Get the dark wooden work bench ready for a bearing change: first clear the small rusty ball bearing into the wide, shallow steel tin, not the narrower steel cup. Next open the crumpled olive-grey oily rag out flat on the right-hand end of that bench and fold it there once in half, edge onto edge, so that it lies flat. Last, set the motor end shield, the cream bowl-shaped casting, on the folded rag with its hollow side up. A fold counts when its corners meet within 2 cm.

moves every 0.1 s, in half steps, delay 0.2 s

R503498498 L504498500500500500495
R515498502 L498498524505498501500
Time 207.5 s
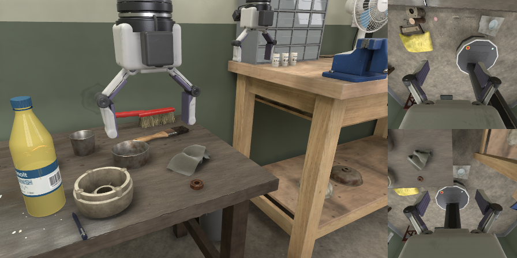C522 R545521432500600500590500543096e587419385 L488532331500600500590500543096e472403315

R535496511 L489500563512496504491
R555494518 L489500598518496506500
R573492519 L497498619518496503493
R582486511 L510496620516498500500
R588478498 L522494613512500497493
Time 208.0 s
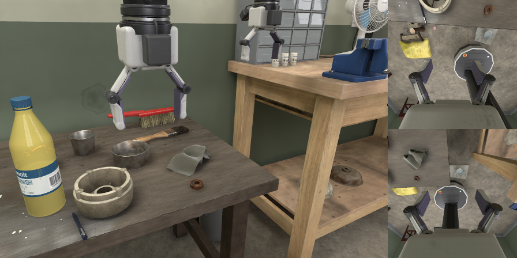C522 R553521435500600500590500544096e590416387 L486532346498600508589498546082e478401324

R587470482 L531496601509502495500
R583464471 L538496589503502493500
R578460462 L544498581498502497494
R572458454 L553500575492504498500
R567460448 L558502568488504500494
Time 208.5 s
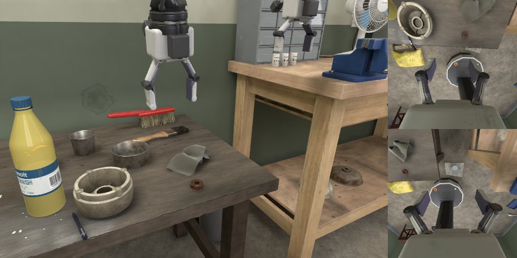C522 R574514432499600500590501544096e599401387 L494532373500599514589493545068e499402344

R555462448 L557502559488502503500
R538470458 L546502540489502505500
R518484475 L524500520
L508500505
hold
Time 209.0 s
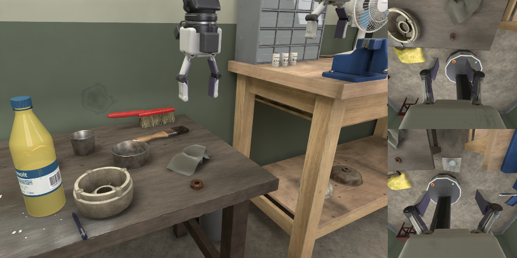C522 R588506421499600500590500544096e604386379 L507533387498600503590501543059e522406356

hold
R502498496 L501498497500500500500
hold
R502502496 L503502498
R501512497e501520506 L502512499e498520501
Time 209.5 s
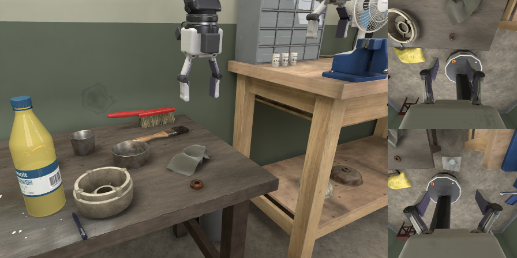C522 R588506420500600500590500544096e604386379 L507533388498600503590500543059e523407357

R500526500e501532506 L502526499e498532501
R502538499e501544506 L501538497e498544501
R501544497e500548507 L502544499e497550502
R501552497e498554508 L501550497e496556505
R501550497e498554508 L501550497e496556505
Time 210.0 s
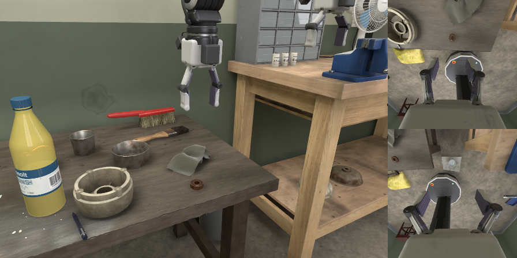C522 R588512421500600500590500544096e604391379 L507540388498600503590500543059e523412357

R501544497e500550507 L502544499e497550502
R501538497e500544504 L502538499e498544501
R502538496e500546504 L502538499e498546501
R502540499e501546506 L502540499e498548501
R502540499e501546506 L502540499e498546501
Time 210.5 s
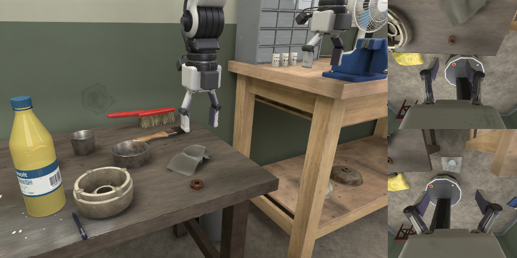C522 R588524420500600500590500544096e603403380 L507552388498600503590500543059e522424357

R502538499e500544504 L501536497e498544501
R501538497e500544504 L501538497e498544501
R501540497e500546504 L501540497e498546501
R501540497e500546504 L502540499e498548501
R501542497e500548504 L502540499e498548501
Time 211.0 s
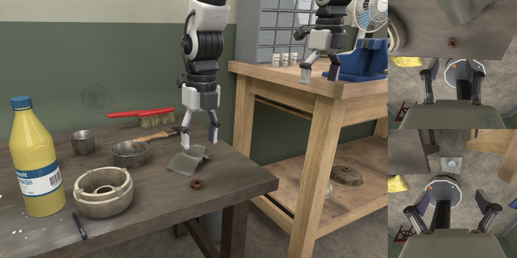C522 R588534421500600500590500543096e603413380 L507562388498600503590500543059e522435357

R501540497e500546504 L502540499e498546501
R502540499e500546504 L502540499e498548501
R502540499e500546504 L502540499e498546501
R501538497e502546503 L501536497e500544500
R501528497e503538498 L501528497e501536497
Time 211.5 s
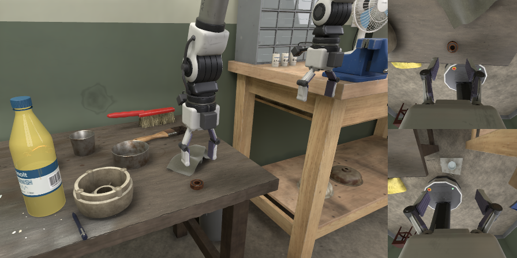C522 R588546421500600500590500544096e603425380 L507574388498600503590500543059e522446357

R501514497e502524499 L502514499
hold
hold
hold
hold
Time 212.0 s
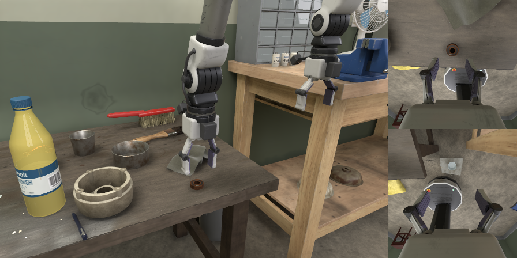C522 R588551420500600500590500543096e604431379 L507579388498600503590500543059e523452357

L501500497
L500508500500500500497
L496528505
L494544509
L495548508
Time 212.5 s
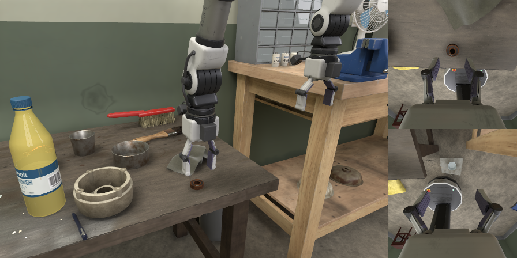C522 R588551420500600500590500544096e604431379 L507580388498600503590500543056e523453357

L498544504
L501540502
L502532499
hold
L499506498501500502490
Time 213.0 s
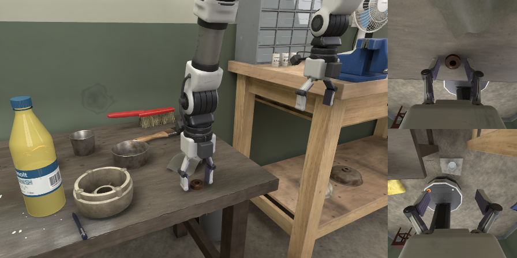C522 R588551420500600500590500544096e604431379 L506592390498600503590500543056e519464360

L499506498500500500490
R500500500 L501506497500500500490
L501508497501500502490
L501508497501500502490
L501510497500500500479
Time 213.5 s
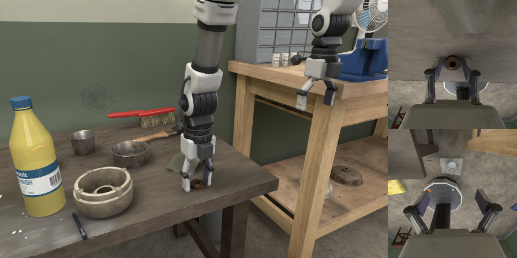C522 R588551420500600500590500544096e604432379 L505592390499600503590500543045e519465360

hold
hold
hold
hold
L501488497
L500462496
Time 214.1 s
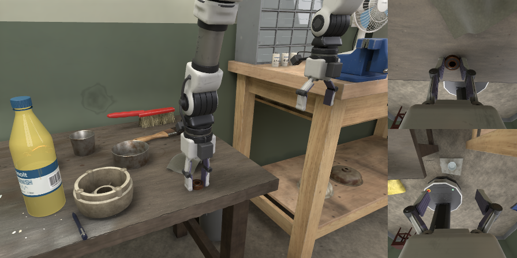C522 R588551420500600500590500543096e604432379 L506592390499600503590500543034e519465360

L497424499501500502500
L491404505501500502500
L463422525502500503500
L434454545502500503500
L413482558504500502500
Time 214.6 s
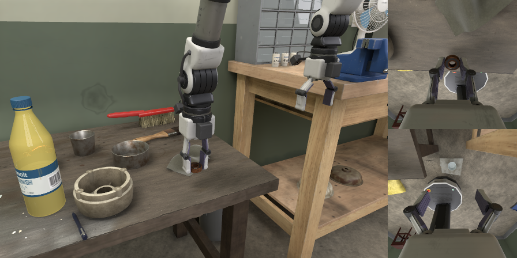C522 R588551420500600500590500544096e604431379 L504577391497600504590501543034e521454357

L408496561506500506500
L409500562507500507500
L411500561507500507500
L411498561507500507500
L411500561
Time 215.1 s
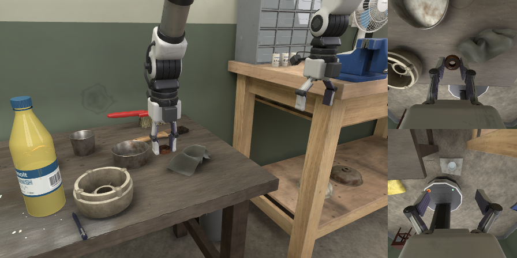C522 R588551421500600500590500544096e604431379 L482574406495600507590502543034e509459354

L414500559506500506500
L423502554
L441500541505500504500
L462500526
L484498512
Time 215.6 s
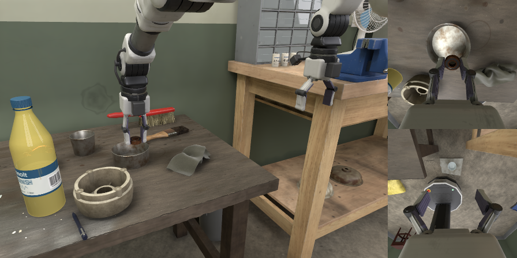C522 R588551420500600500590500544096e604431379 L460575422492599510590503543034e499481354

hold
hold
hold
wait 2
L502516499507500503500
L498536501513500506500
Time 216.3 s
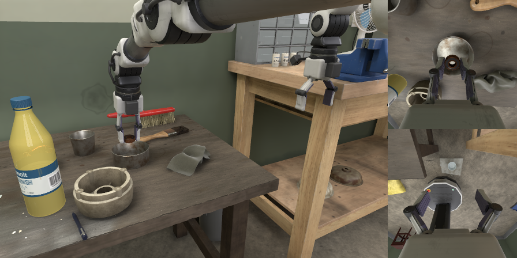C522 R588551420500600500590500544096e604431379 L456575424491599511590503543034e498493354

L498552501513500506500
L502552499508500505500
L502550496504500502500
L502540496503500501514
L502524496503500501512
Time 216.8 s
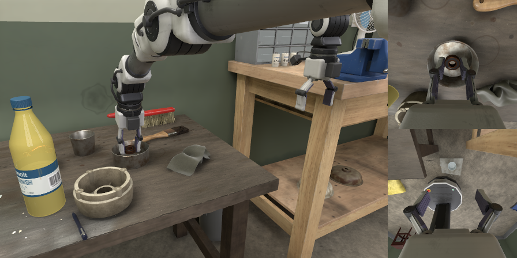C522 R588551420500600500590500544096e604431379 L455586425487598518590503544034e498497354

L502506496501500502500
hold
hold
hold
hold
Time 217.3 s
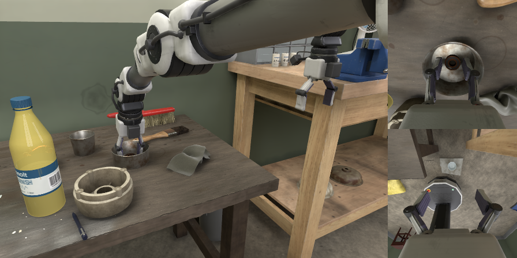C522 R588551420500600500590500544096e604431379 L455590425487597519590503544046e499505353

L504472495
L506446494
L512420493500502500500
L528416488495508499500
L557436482488528500500
L585464474483548499500
L603488470480558498500
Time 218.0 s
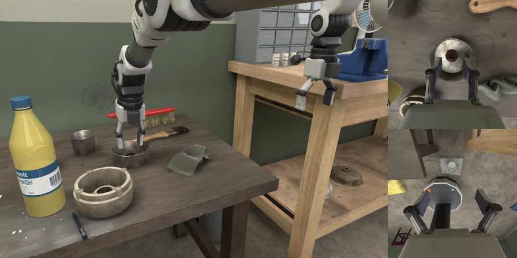C522 R588551420500600500590500543096e604431379 L457577425488597519591504542046e499485354

L610496468479560496500
L611502467481562495500
L610504466482562494488
L607510468484558493500
L599516470489554493483
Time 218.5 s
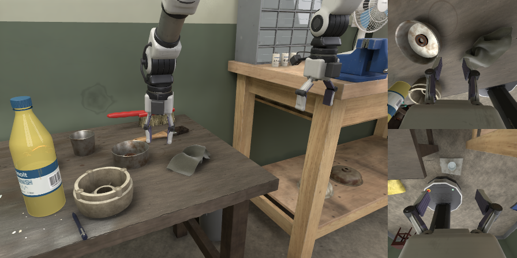C522 R588551420500600500590500544096e604431379 L482573417495600508600506494046e510468357

L580518477492546495500
L555514483495534496500
L531510490498518497500
hold
L503500498
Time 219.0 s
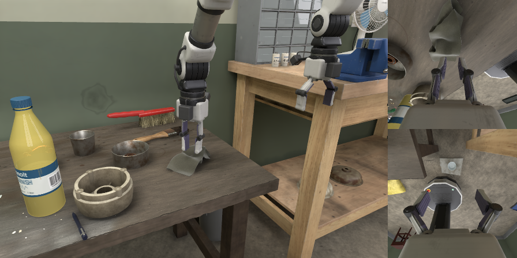C522 R588551420500600500590500544096e604431379 L503577411499600500588501452027e522464360

hold
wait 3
L502496496
hold
hold
hold
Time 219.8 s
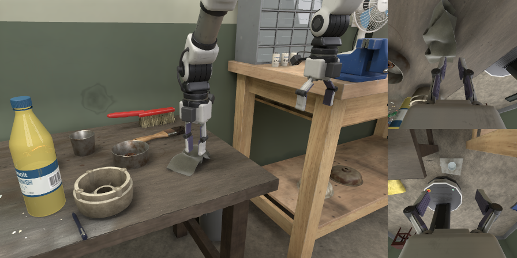C522 R588551420500600500590500543096e604431379 L505578410500600500587500450027e523464361

L502524499501500502500
L500548500502500503503
L500556500
L500548500
L501542497501500502500
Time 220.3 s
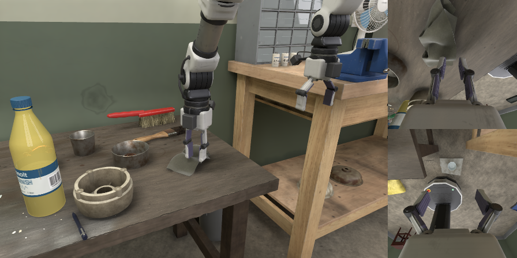C522 R588551420500600500590500544096e604431379 L505584410499600500587501450030e523468361

L502534499501500502490
L502518499
L500506500501500502481
L501508497
L501506497499500498494
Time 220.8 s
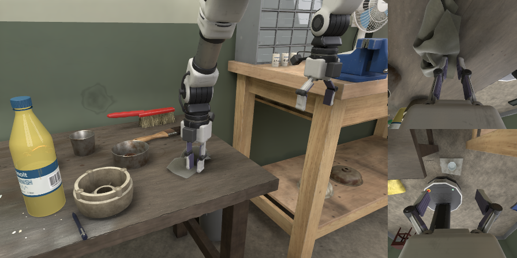C522 R588551420500600500590500544096e604431379 L505591411498600501587502450017e522476363

L501508497499500498495
hold
L499506498
L497508499
hold
